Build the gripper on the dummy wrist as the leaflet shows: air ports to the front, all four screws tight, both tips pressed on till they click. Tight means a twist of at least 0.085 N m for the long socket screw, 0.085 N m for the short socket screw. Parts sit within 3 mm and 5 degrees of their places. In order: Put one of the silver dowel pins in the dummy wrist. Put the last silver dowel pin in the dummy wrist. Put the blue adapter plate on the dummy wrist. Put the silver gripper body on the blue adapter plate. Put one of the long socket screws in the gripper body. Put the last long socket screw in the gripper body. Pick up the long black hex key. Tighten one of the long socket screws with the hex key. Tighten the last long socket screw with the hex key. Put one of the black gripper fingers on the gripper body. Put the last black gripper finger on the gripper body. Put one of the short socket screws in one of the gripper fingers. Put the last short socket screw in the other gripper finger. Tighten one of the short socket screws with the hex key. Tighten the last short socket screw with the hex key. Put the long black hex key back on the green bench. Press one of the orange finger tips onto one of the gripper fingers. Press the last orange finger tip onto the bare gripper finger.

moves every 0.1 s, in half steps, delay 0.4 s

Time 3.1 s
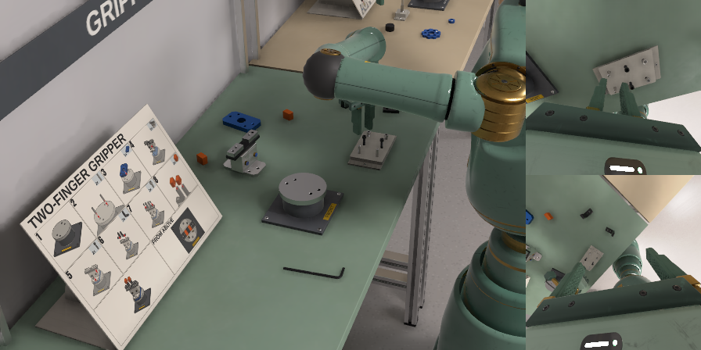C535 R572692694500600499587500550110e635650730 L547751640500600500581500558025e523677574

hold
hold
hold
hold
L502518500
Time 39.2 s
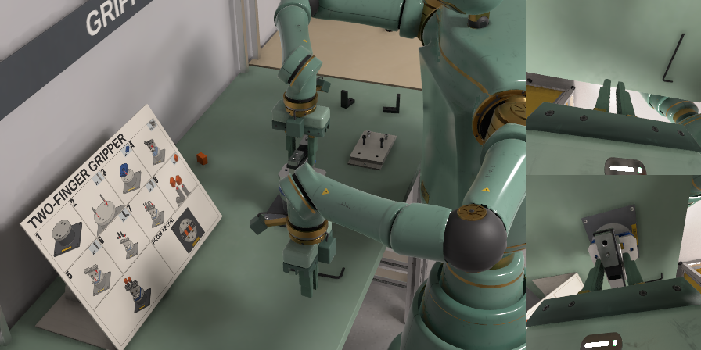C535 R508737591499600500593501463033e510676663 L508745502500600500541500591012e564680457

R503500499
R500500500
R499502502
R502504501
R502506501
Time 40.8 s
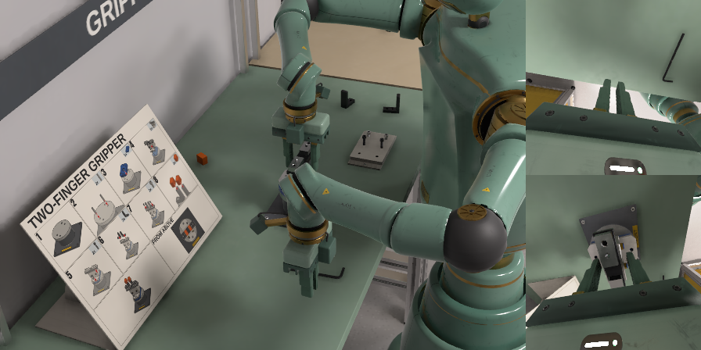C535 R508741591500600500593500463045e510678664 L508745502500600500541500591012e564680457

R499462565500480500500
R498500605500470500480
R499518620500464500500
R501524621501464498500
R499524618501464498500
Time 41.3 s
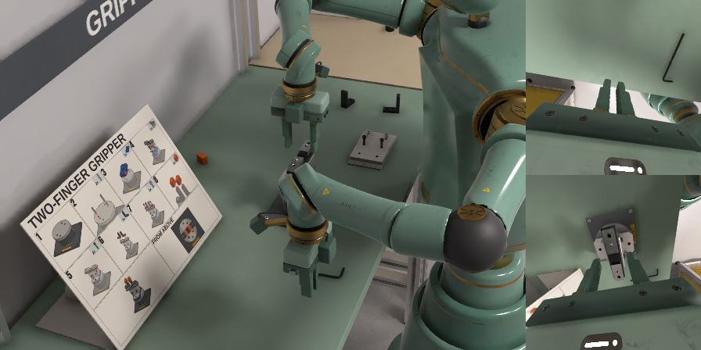C535 R508728593500600500594500466045e512670666 L508745502500600500541500591012e564680457

R499526618502464501500
R499526620502464501500
R499526620502464501500
R499526620502464501500
R499526620503464499500
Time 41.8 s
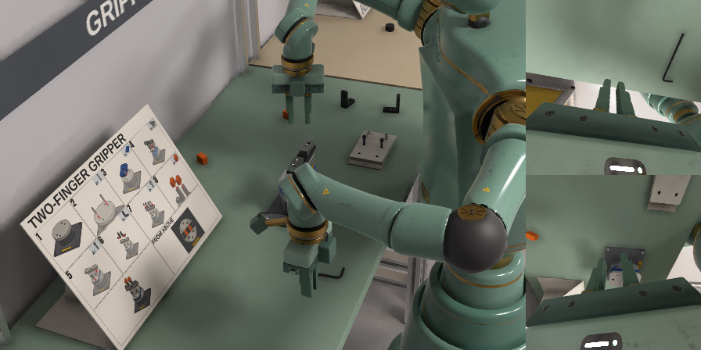C535 R507731624500600499600500497025e526671695 L508745502500600500541500591012e564680457

R499526620503464499500
R500526616502464501500
R499526606502468501500
R498526592502472501500
R498526573503478499500
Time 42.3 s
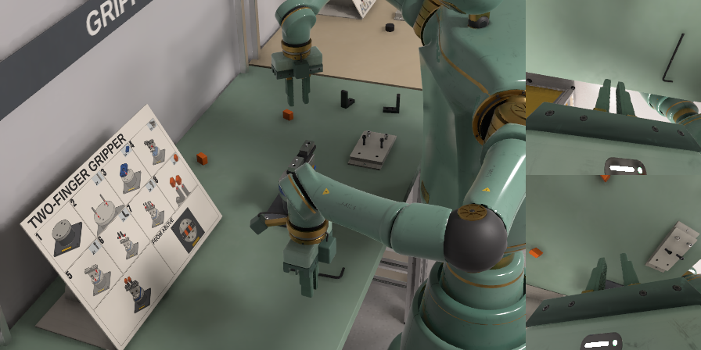C535 R506738656500600499595501530025e549677716 L508745502500600500541500591012e564680457

R500526555503484499500
R502526532502490501500
R501522515
hold
R499502502
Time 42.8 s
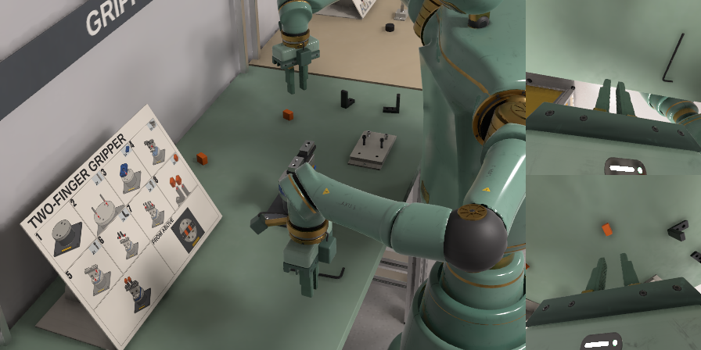C535 R506745682500600499583501556025e567684723 L508745502500600500541500591012e564680457

hold
hold
R502496501 L500496500
R502486501e502490501 L502486501e504496499
R502470501e503476499 L503470499e506488500
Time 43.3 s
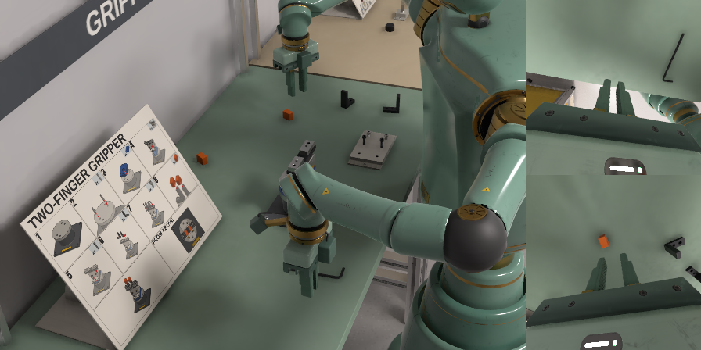C535 R506750687499600500580501559025e569685724 L508745502500600500541500591012e564680457

R502456501e503468499 L503456499e508480503
R502454501e503468499 L502454501e506476502
R499466502e503472499 L500466500e505478504
R499472502e501476498 L500474500e505480504
R500470500e503478499 L500472500e505478504
R500468500e503476499 L500470500499500502500e503474503
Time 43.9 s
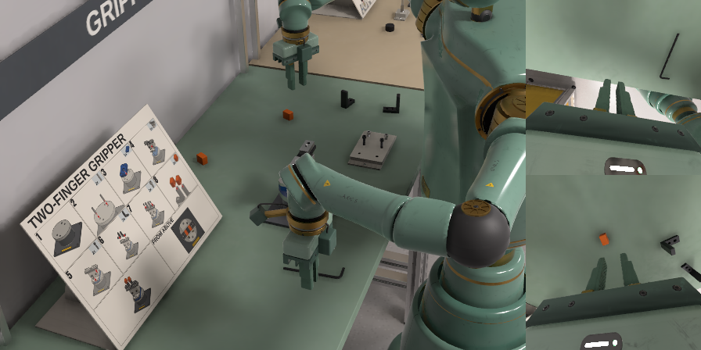C535 R506744687499600500580501559025e569681724 L508739502500600500541500591012e565677457

R502472501e501474498 L502472501e503474503
R500472500e503476499 L500470500e504476506
R500464500e501472498 L500464500e502474505
R502466501502500501500e501470498 L503468499e502472505
R500478500e499476497 L502482501501500498500e501480504
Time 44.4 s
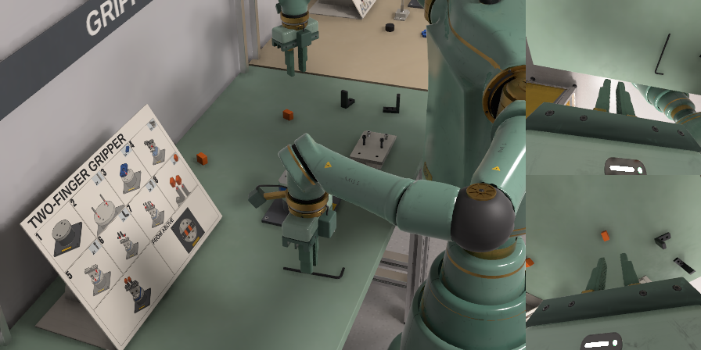C535 R506735687500600499580501559025e570674723 L508730502500600500541500591012e566671458

Re499492497 L500494500e499494504
hold
L500500500
R500498500500500500500
hold
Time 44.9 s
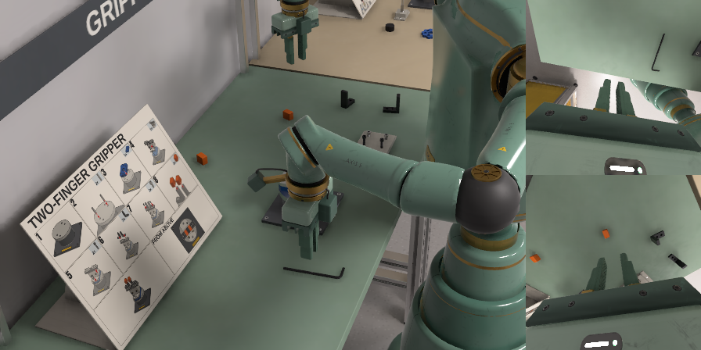C535 R506727687499600500580501559025e570667723 L508722502500600500541500591012e566664459

B500501499
B500507494
B500514488
B499522481
B499530474
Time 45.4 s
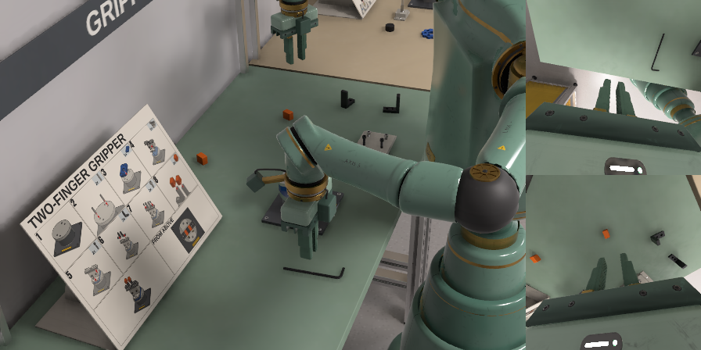C535 R506727687500600500580501559025e570667723 L508722502501600500541500591012e566664459

R503498497 B500536468
B500542464
B500547460
B501551456
B501554453
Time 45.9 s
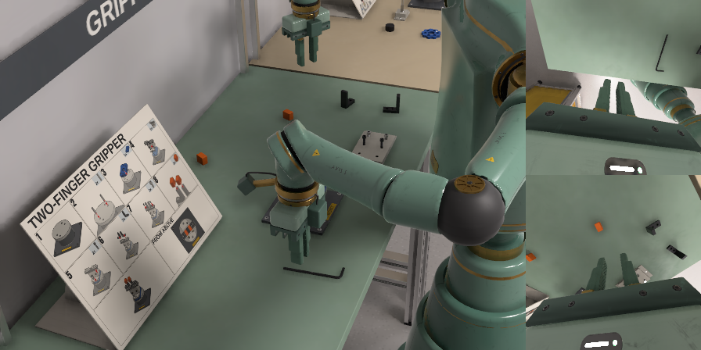C535 R514727683499600500584501554025e578667715 L503722498500600500547500588012e560664452

B500555452
B500555452
B501555453
B501553454
B500549457
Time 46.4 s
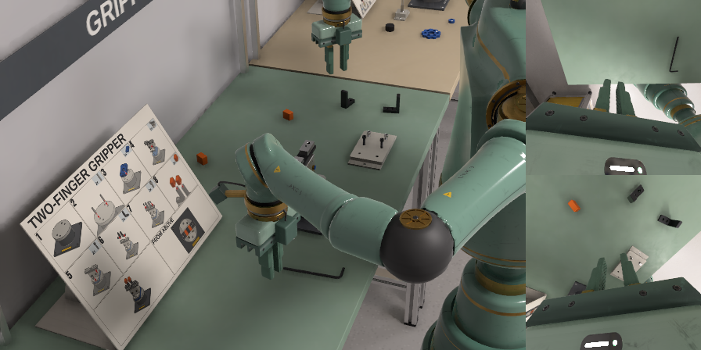C535 R532727670499600500592501539025e600667693 L491722489501600500561500579012e540664436

B500545461
B500540466
B500533471
B500526477
B499519484
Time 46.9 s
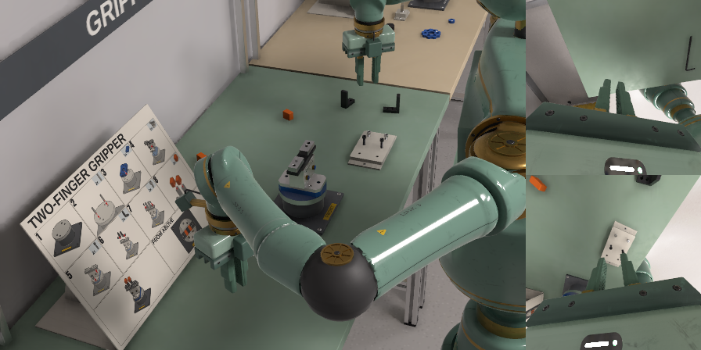C535 R548727653499600500597501523025e620667664 L477723482501600500573500568012e516664421

B499511491
hold
hold
hold
hold
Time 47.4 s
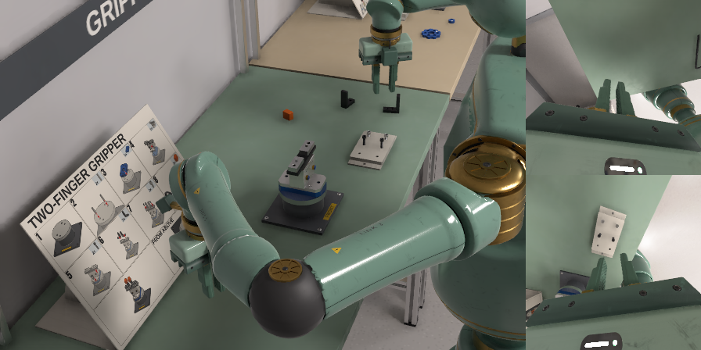C535 R555727644499600500599501514025e628667646 L469723480501600500579500561012e501664415

hold
R500516498
R498536498
R497552496
R495564495500498500500
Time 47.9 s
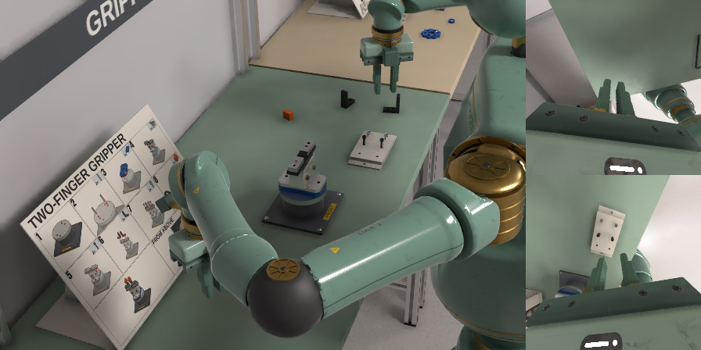C535 R555727644499600500599501514025e629667645 L469722480500600500579500561012e500664415

R495568495
R497568496
R497558496
R497546496
R497532496
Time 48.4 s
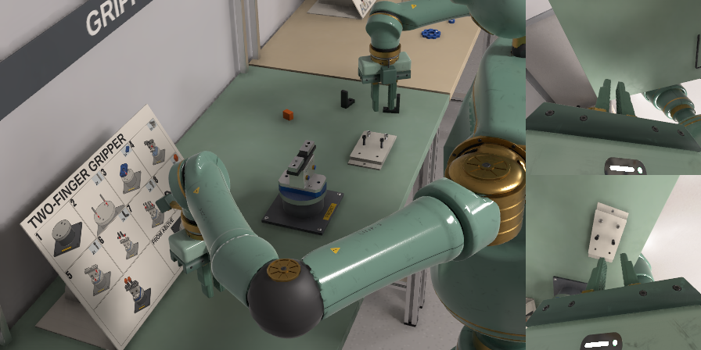C535 R554740643500600500599500514025e627670645 L469722480500600500579500561012e500664415

R500520498502498500500
R500510500
hold
hold
hold
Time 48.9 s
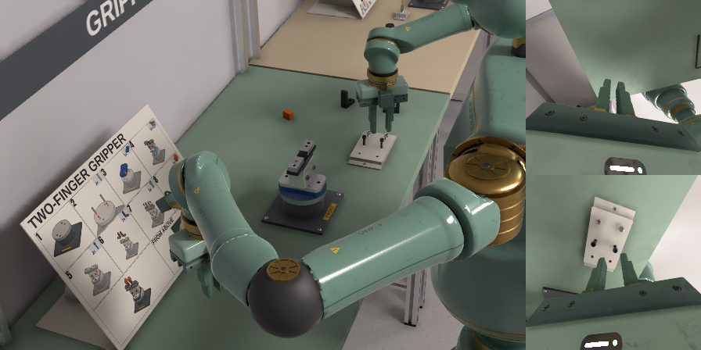C535 R553754642500600500599500514025e623675645 L469722480500600500579500561012e500664415

hold
R505516503500502502500
R507532507
R505534507498502500500
R503526504
R502514502
hold
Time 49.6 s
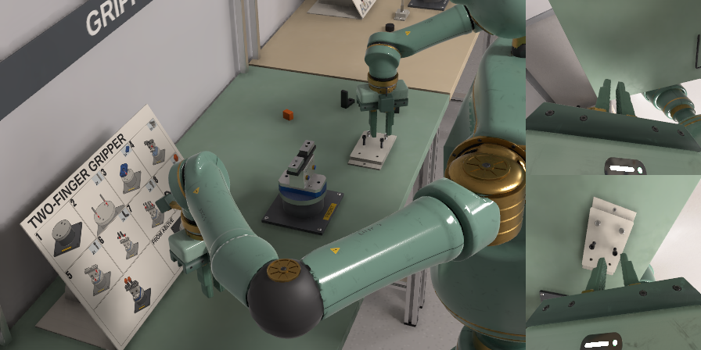C535 R554757643499600500599501514025e623676645 L469722480500600500579500561012e500664415

hold
R500498500500500500474
hold
hold
hold
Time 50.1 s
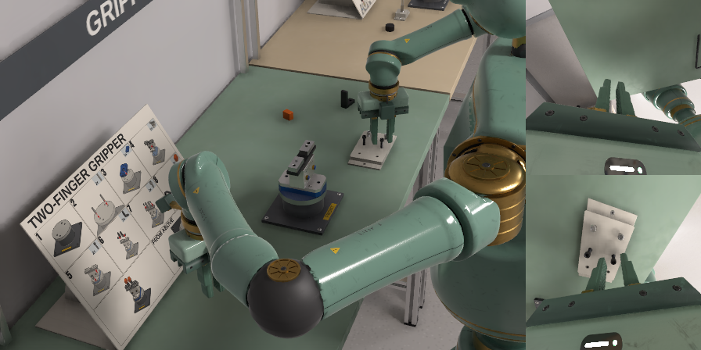C535 R555762643499600499599501514025e622678644 L469722480500600500579500561012e500664415

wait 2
R502480500
R499460496500498500500
R486450478500490500500
R471450458500478500500
R455454437500466500500
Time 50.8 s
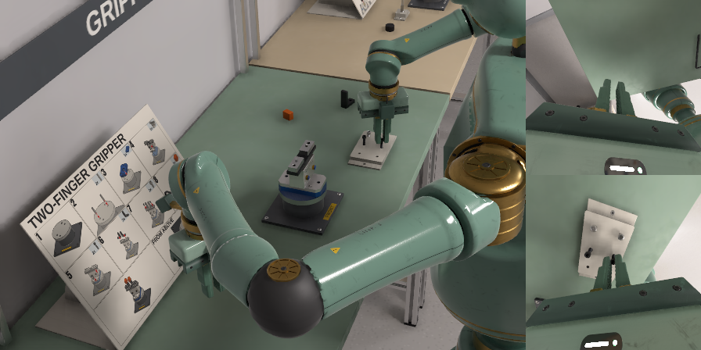C535 R554762643500600499599501514008e622678644 L469722480500600500579500561012e500664415

R446460420500458500500
R440464411500454500500
R438464409500454500500
R438464411500454498500
R438464411500452498500
